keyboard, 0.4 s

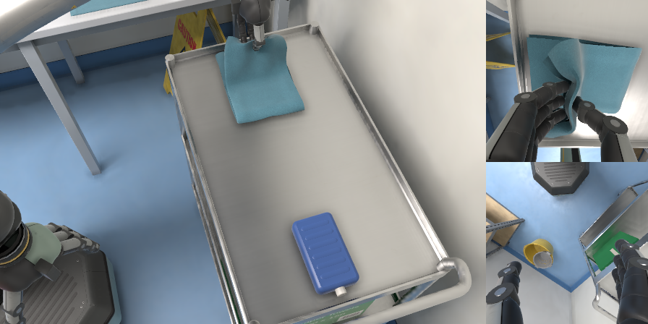R -295 699 210, 0 100 0, 46 0 89, 126, tips 0 -75 145, 23 74 147, 0 74 147, -23 74 147. L 24 848 858, 2 100 -3, 29 -4 -96, 6, tips 0 13 145, 23 -6 147, 0 -11 148, -23 -7 147. Camera 1812, 0 86 51, 100 1 0

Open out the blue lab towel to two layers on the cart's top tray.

R> w1 L> d20 r59 s65 k1 l3 x6
